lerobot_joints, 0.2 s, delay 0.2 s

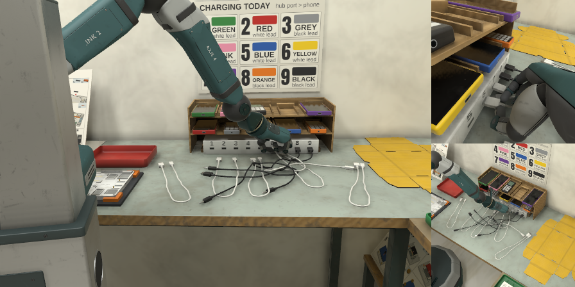R joints 67 45 102 -15 47, 346 -590 834, 53 -12 -84, -22 -98 0, 3, tips 17 32 107, 18 57 109, 7 44 69. Torso joints 585. Base. Camera -653 -263 1178, 95 -14 -29, -15 -99 -3
{"j1.pos": 67.2, "j2.pos": 45.4, "j3.pos": 102.0, "j4.pos": -15.2, "j5.pos": 46.7, "grip.pos": 3, "thumb_x.pos": 17.0, "thumb_y.pos": 32.4, "thumb_z.pos": 107.1, "index_x.pos": 18.2, "index_y.pos": 57.2, "index_z.pos": 109.0, "middle_x.pos": 6.5, "middle_y.pos": 43.6, "middle_z.pos": 69.2, "t1.pos": 585.1, "forward.pos": 0.0, "left.pos": 0.0, "turn_left.pos": 0.0}

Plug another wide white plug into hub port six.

{"j1.pos": 66.9, "j2.pos": 45.5, "j3.pos": 102.4, "j4.pos": -15.8, "j5.pos": 46.9, "grip.pos": 0, "thumb_x.pos": 19.3, "thumb_y.pos": 48.5, "thumb_z.pos": 97.6, "index_x.pos": 22.2, "index_y.pos": 39.3, "index_z.pos": 96.5, "middle_x.pos": 6.6, "middle_y.pos": 43.6, "middle_z.pos": 64.4, "t1.pos": 585.1, "forward.pos": 0.0, "left.pos": 0.0, "turn_left.pos": 0.0}
